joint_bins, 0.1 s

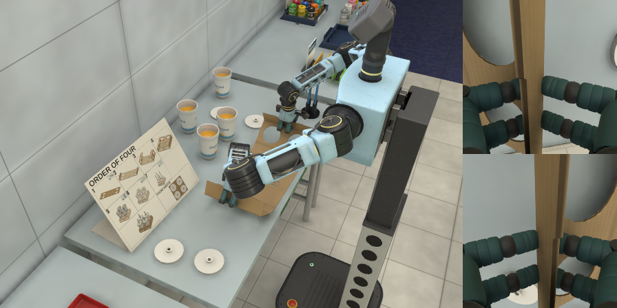R joints 50 55 -83 111 -128 85 150, 382 -257 89, 0 -22 -98, -1 98 -22, 0, tips 19 -6 108, 19 7 108, -19 7 108, -19 -6 108. L joints 71 53 -108 111 -120 76 157, 380 255 88, 0 22 -98, 0 98 22, 0, tips 19 6 108, 19 -7 108, -19 -6 108, -19 6 108. Torso joints 846. Base. Camera -152 1249 1325, 36 -66 -66, -88 -48 0

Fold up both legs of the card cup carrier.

132 116 128 126 130 144 135 0 128 128 128 128 128 128 128 128 128 128 128 128 131 117 130 127 133 140 136 0 128 128 128 128 128 128 128 128 128 128 128 128 128 128 128 128
